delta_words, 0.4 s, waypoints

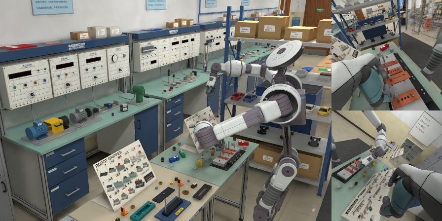R 388 784 2557, 0 100 0, -55 0 -84, 22, tips 24 29 133, 25 88 135, 9 54 92. L 429 1102 2164, 23 95 -20, -56 -4 -83, 11, tips 24 -35 134, 26 -77 136, 9 -56 78. Base. Camera 1169, 0 34 94, 100 0 0

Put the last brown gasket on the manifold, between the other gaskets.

R right 0 open 1t500500500i500500500m500499500 L down 11 near 1 close 11t500493497i501507497m500500500 B500500500
